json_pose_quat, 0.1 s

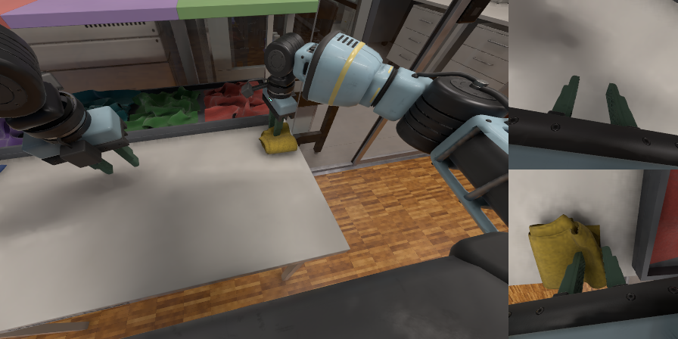R 647 -168 839, 5 1 -100, 98 17 5, 26. L 504 202 923, 24 0 -97, 16 -99 4, 40. Base. Head -12 52. Camera 218 -15 1204, 61 -12 -78, -20 -98 0
{"right": {"position": [0.647, -0.168, 0.839], "rotation": [0.017, 0.644, 0.765, 0.018], "gripper": 0.026}, "left": {"position": [0.504, 0.202, 0.923], "rotation": [0.010, 0.989, 0.085, 0.119], "gripper": 0.040}, "base": [0.000, 0.000, 0.000], "head": [-0.202, 0.902]}

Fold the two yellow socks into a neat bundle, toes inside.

{"right": {"position": [0.651, -0.167, 0.843], "rotation": [0.028, 0.643, 0.764, 0.034]}, "left": {"position": [0.504, 0.203, 0.923], "gripper": 0.039}}
